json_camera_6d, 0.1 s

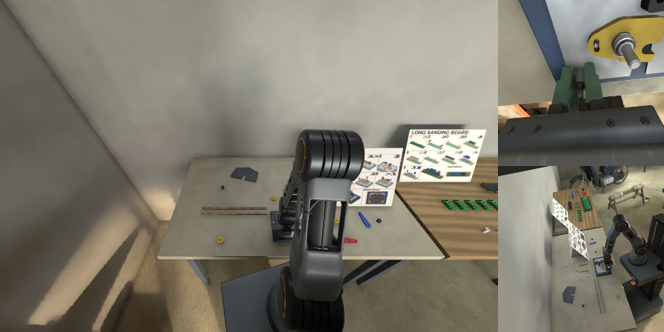R 146 284 738, -1 73 69, 100 -1 2, 13. Base. Camera 1615, 0 -73 -68
{"arm": {"position": [0.146, 0.284, 0.738], "rotation": [-0.028, -0.687, 0.727, 1.000, -0.015, 0.025], "gripper": 0.013}, "base": [0.000, 0.000, 0.000]}

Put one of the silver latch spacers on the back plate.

{"arm": {"position": [0.146, 0.284, 0.738], "rotation": [-0.028, -0.687, 0.726, 1.000, -0.014, 0.024], "gripper": 0.028}, "base": [0.000, 0.000, 0.000]}
